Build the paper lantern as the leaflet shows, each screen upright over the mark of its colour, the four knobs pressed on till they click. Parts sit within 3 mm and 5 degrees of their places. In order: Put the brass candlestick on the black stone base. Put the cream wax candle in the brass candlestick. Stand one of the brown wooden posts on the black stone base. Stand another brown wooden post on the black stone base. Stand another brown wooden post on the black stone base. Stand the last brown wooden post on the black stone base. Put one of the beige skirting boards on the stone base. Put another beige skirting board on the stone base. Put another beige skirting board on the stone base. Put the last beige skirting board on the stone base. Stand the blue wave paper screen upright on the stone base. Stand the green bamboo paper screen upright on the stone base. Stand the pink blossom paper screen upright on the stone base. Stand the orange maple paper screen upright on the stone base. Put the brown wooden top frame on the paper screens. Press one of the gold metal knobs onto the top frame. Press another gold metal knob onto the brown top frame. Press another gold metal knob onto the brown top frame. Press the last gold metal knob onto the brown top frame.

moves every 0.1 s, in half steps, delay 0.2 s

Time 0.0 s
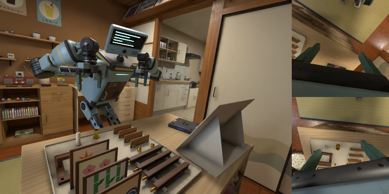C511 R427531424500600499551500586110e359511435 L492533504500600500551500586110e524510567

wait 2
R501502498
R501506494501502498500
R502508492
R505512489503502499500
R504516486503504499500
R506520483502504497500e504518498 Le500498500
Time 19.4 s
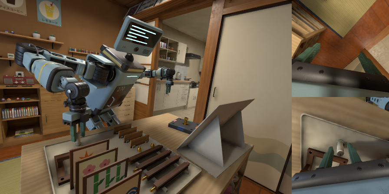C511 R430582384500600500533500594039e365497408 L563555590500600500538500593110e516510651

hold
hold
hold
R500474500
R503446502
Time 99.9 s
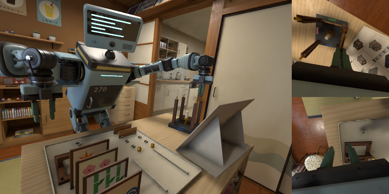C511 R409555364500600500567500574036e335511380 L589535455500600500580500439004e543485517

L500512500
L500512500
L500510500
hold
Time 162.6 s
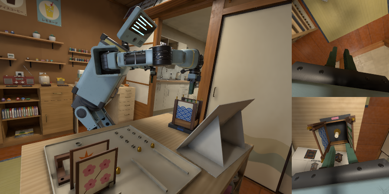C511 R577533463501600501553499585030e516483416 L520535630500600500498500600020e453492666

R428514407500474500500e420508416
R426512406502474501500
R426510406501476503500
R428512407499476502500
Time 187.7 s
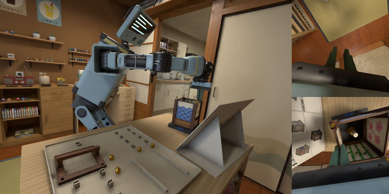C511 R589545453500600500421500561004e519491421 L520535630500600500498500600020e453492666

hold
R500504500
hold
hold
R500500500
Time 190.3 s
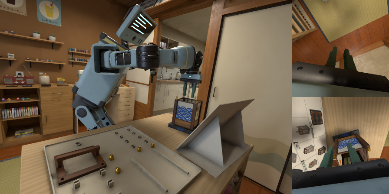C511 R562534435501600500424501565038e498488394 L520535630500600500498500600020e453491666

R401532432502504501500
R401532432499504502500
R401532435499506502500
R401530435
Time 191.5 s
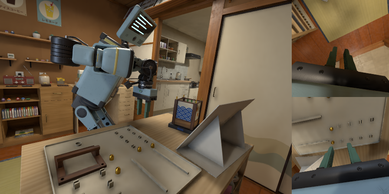C511 R495555390500600500432500573038e417491379 L520535630500600500498500600020e453492666

R404528434500506500500e414498546
R404530434500506500500e425496546
R403530432e432494545
R403530432499504502500e444498541
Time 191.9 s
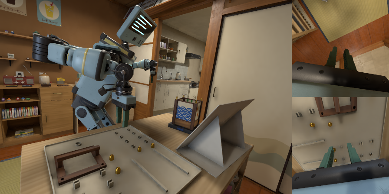C511 R476561378500600501435500576038e401490386 L520535630500600500498500600020e453492666

R404530434499506502500e454500537
R411530439500506500500e464502532
R436530456e478508521
R465530476
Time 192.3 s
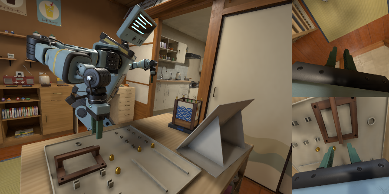C511 R455567363500600501438499578038e389490395 L520534630500600500498500600020e453491666

R487520490
R498506496
hold
hold
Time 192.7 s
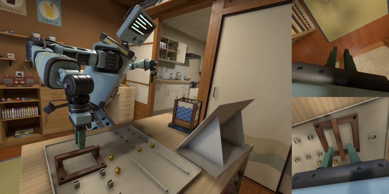C511 R445573357500600501439499579038e386491398 L520535630500600500498500600020e453492666

R501522498497502501500
R499546497498504499500
R501552498500502500500e517506484
R500546500e517498484
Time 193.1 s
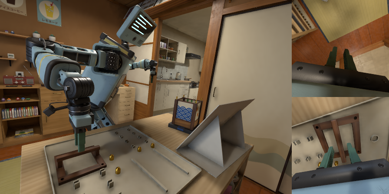C511 R445577357500600500440500580038e386492397 L520535630500600500498500600020e453492666

R500528500500500500500e511496490
Re505496496
hold
R500498500500500500462
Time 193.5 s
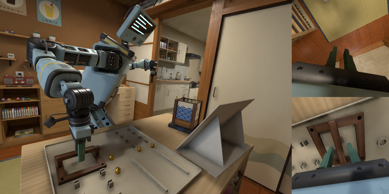C511 R445585356500600500440500580038e389493394 L520535630500600500498500600020e453492666

hold
hold
hold
hold
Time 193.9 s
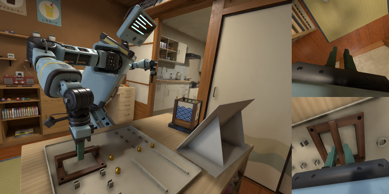C511 R445584356500600500440500580016e390492394 L520535630500600500498500600020e453492666

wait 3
R502476504
R509450508
R531434526500498500500
R556430546500496500500e504478498
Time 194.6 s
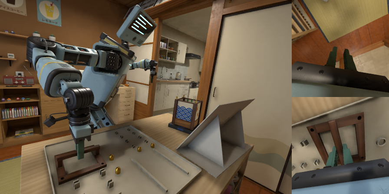C511 R445581357500600500440500580015e389489395 L520535630500600500498500600020e453492666

R570432559e513484489
R575434562502496501500e523488481
R576436563502494501500e528490477
R575436562500494500500e537494474
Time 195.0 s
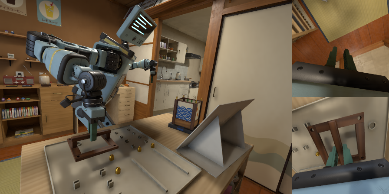C511 R458566367500600499439500579015e391485393 L520535630500600500498500600020e453491666

R576436563500496500500e545496469
R576436563502496501500e558500463
R575438562502494501500e563504461
R576436560501494498500e572506462
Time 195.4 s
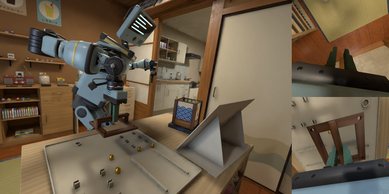C511 R472553378500600499436501577015e398484388 L520535630500600500498500600020e453492666

R577438561501496498500e582508461
R578442564500496500500e598512462
R580448565500494500500
R583452567500494500500
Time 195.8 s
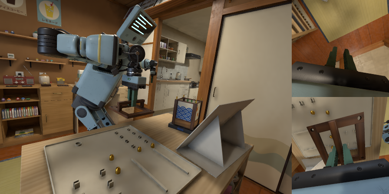C511 R489539392500600500433500574015e414485380 L520534630500600500498500600020e453491666

R585458568500496500500
R587464569500496500500
R588472570500494500500
R590478571500494500500
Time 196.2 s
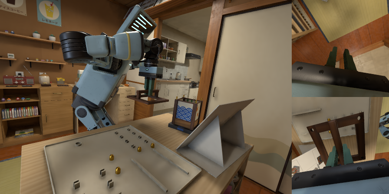C511 R507528407500600500430500572015e440488374 L520535630500600500498500600020e453491666

R591484574501494498500
R591490574501494498500
R591496574500494500500e615502549
R591502574500494500500
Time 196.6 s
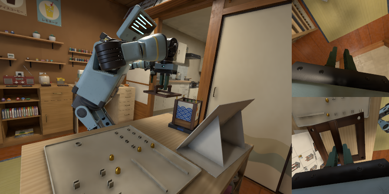C511 R527523422499600500427500569015e470492378 L520535630500600500498500600020e453491666

R591504574499494497500e594492557
R591506574499494497500e586486562
R593504573e585488573
R592504575501494498500e577492577
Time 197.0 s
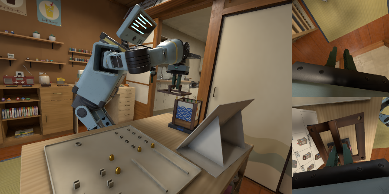C511 R547523439499600500424499566015e493492390 L520535630500600500498500600020e453492666

R590508571501494498500
R584508565501494498500
R563510550
R540514531499498497500
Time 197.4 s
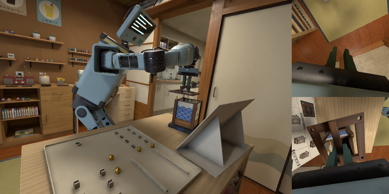C511 R567525455499600500422499563015e511490407 L520535630500600500498500600020e453492666

R517512510
hold
hold
hold
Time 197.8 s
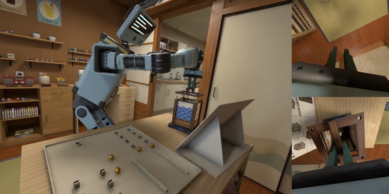C511 R576527463500600500421500561015e517491417 L520535630500600500498500600020e453492666

hold
R500502500
R501506498
R501510498
R498510499503502499500
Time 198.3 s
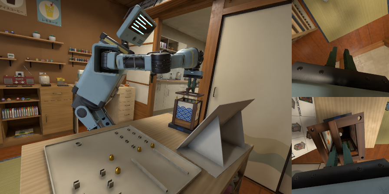C511 R576527462500600500421500561015e517491417 L520535630500600500498500600020e453492666

R498512499
R500512500
R500512500
R500510500
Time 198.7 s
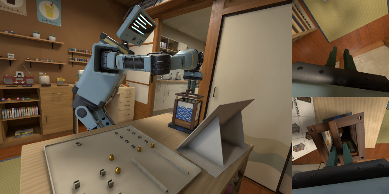C511 R576530462500600501421500562015e517492416 L520535630500600500498500600020e453492666

R500510500
R500510500
R500512500
R500512500
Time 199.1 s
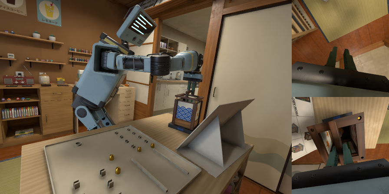C511 R576533462500600501421500562015e517494416 L520535630500600500498500600020e453492666

R500510500
R500510500
R500510500
R500510500
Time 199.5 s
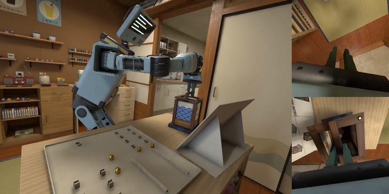C511 R576535462500600501421500562015e516495416 L520535630500600500498500600020e453492666

R500506500
hold
hold
R500502500500500500515
hold
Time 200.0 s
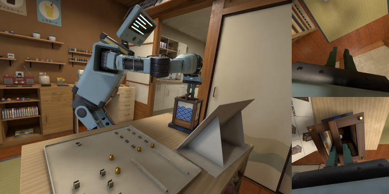C511 R576536462500600500421500562015e516495416 L520535630500600500498500600020e453492666

hold
hold
hold
hold
R500476500
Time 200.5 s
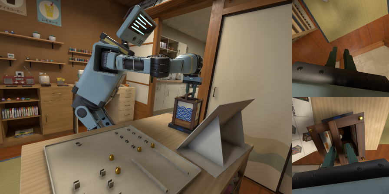C511 R576537462500600500421500562030e516496416 L520535630500600500498500600020e453492666

R496450495
R481436477e486466477
R461442453500500500503
R443462428
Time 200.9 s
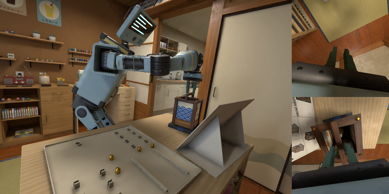C511 R576530461500600501421500562030e517493416 L520535630500600500498500600020e453492666

R430484415502498501500
R425494408
R424496409499498502500
R424498409
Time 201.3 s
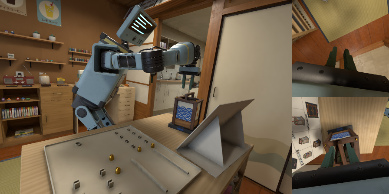C511 R563523445501600501421500561033e506490402 L520535630500600500498500600020e453491666

R424500409499498502500
R425504408
R425510408
R426518410500498500500
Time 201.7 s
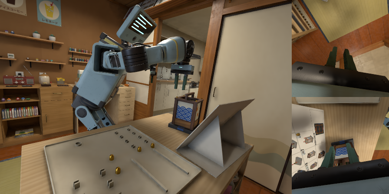C511 R544523423501600500420500560033e482492383 L520535630500600500498500600020e453491666

R428526411
R427534413499498502500
R430540415501498503500
R433548417
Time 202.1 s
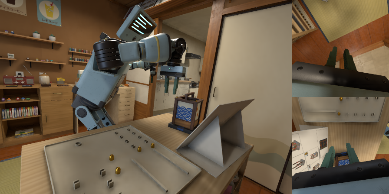C511 R530527406501600500419501559033e464491376 L520535630500600500498500600020e453491666

R434554420500498500500e404494496
R436560424
R440566426
R439570428
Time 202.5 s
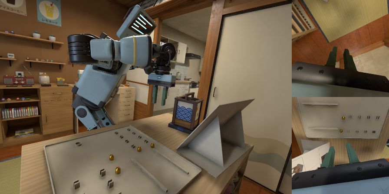C511 R515538388500600501418500558033e442489374 L520535630500600500498500600020e453492666

R441570429500498500500
R441570429
R442570427e462498509
R442572427e470504507
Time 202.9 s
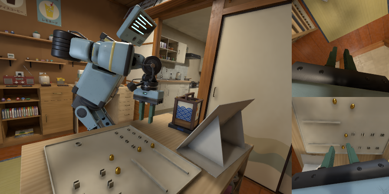C511 R502553372500600501418500557033e427487376 L520535630500600500498500600020e453492666

R442572430500498500500
R442568430
R446566434
R462556455
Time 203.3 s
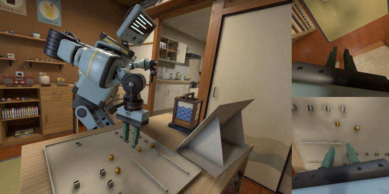C511 R489569356500600501417499556033e421487377 L520535630500600500498500600020e453491666

R480544476
R492524490
hold
hold
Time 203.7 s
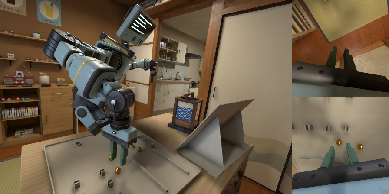C511 R481580348500600501417499556033e422487377 L520535630500600500498500600020e453491666

hold
R504518498
R505536496e516512496
R504542498e516516496
R503534499
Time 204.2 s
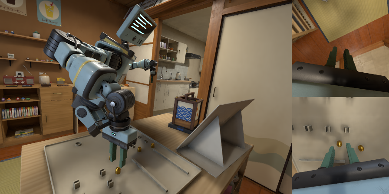C511 R482582348500600500417500556033e423488377 L520535630500600500498500600020e453491666

R502518501
hold
hold
R500500500500500500467
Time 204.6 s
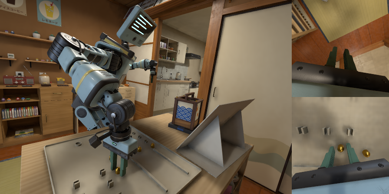C511 R482589347500600501417500556033e426490376 L520534630500600500498500600020e453492666

hold
hold
hold
hold
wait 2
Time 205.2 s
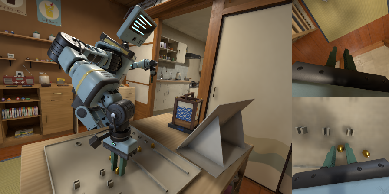C511 R482589347500600500417500556019e426490376 L520535630500600500498500600020e453492666

hold
R510482511
R525460525
R543444545
R559434561
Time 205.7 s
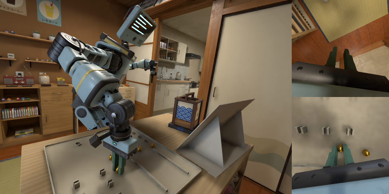C511 R483588348500600501417500556017e426490376 L520535630500600500498500600020e453492666

R568430569
R569430570500502500500
R569428570
R569428570
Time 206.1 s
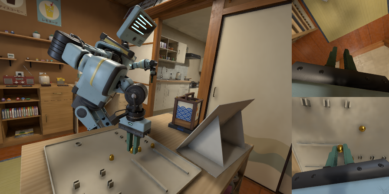C511 R495574360500600500417500556017e426488376 L520535630500600500498500600020e453492666

R569430570
R569430570
R569430570
R569432570500502500500
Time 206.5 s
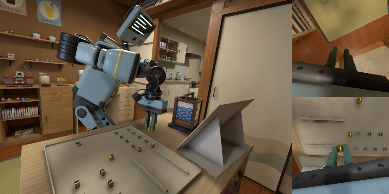C511 R510558376500600500418500557017e435489375 L520535630500600500498500600020e453492666

R571438572
R575440574
R577446577e602500513
R579452581500502500500
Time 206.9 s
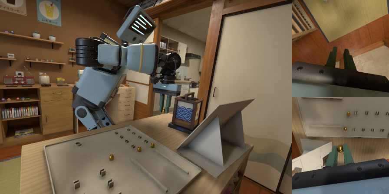C511 R528542393500600500419500558017e456492375 L520535630500600500498500600020e453492666

R581458582
R580468584
R584474584
R586482585
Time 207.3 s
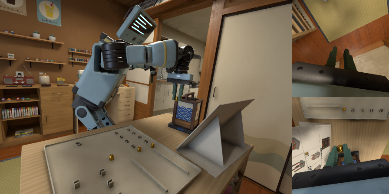C511 R543533409500600500419500559017e473491379 L520535630500600500498500600020e453492666

R585488587500502500500e594488565
R585494587
R587498588499502497500
R585502587
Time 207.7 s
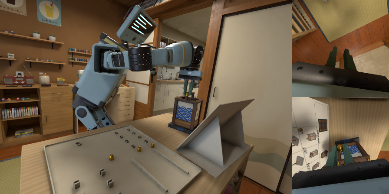C511 R564528430499600501420499559017e501489396 L520534630500600500498500600020e453491666

R585500587
R583502586
R581502582501502498500
R577502577
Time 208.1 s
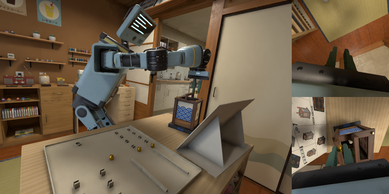C511 R582528449499600501420499560017e517488417 L520535630500600500498500600020e453491666

R560508560
R540514538
R521512515499500497500
R508506502
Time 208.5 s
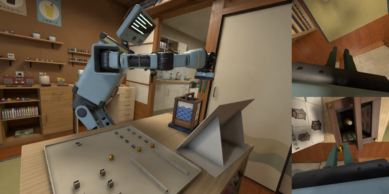C511 R595528463499600501421499561017e525487436 L520535630500600500498500600020e453491666

hold
hold
hold
R500502500
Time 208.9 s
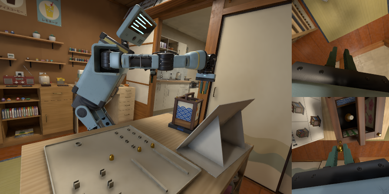C511 R598530465500600501421500561017e526487441 L520535630500600500498500600020e453491666

R500506500
R500510500
R498512499
R498510499
R500510500
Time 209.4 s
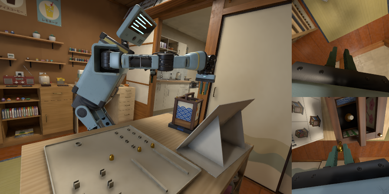C511 R598532465500600501421500561017e526488441 L520535630500600500498500600020e453491666

R500512500
R500512500
R498512499
R498510499
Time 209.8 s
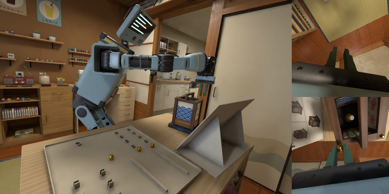C511 R598534465500600501421500561017e526489440 L520535630500600500498500600020e453491666

R501510498e500498496
R500510500
R500512500
R500510500
